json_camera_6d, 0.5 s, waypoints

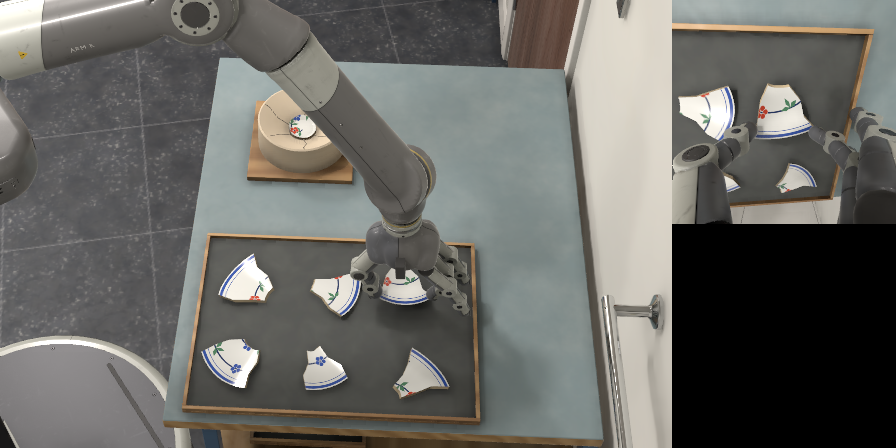R 111 105 1812, 7 61 79, 99 3 -11, 70, tips 0 -48 176, 30 95 176, 0 45 178, -30 96 176. Base. Camera 2359, 0 -61 -79
{"arm": {"position": [0.111, 0.105, 1.812], "rotation": [0.096, -0.791, 0.604, 0.993, 0.033, -0.114], "gripper": 0.070, "thumb": [0.000, -0.048, 0.176], "index": [0.030, 0.095, 0.176], "middle": [0.000, 0.045, 0.178], "ring": [-0.030, 0.096, 0.176]}, "base": [0.000, 0.000, 0.000]}

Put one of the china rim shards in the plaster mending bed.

{"arm": {"position": [0.081, 0.047, 1.810], "rotation": [0.158, -0.739, 0.655, 0.985, 0.070, -0.159], "gripper": 0.055, "thumb": [0.000, -0.038, 0.175], "index": [0.030, 0.094, 0.177], "middle": [0.000, 0.028, 0.175], "ring": [-0.030, 0.094, 0.176]}, "base": [0.000, 0.000, 0.000]}
